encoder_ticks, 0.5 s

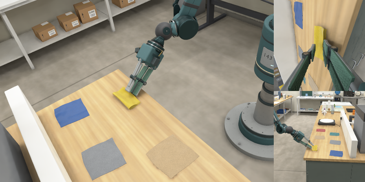R joints 18 36 151 28 45 -126, 942 -199 940, 78 9 -62, -62 -7 -78, 28. Torso joints 181. Camera 1316 589 1700, -33 -66 -67, -81 56 -15
2258,2460,3768,2366,2557,609,28,181

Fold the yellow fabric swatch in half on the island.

2225,2444,3625,2188,2756,738,42,181
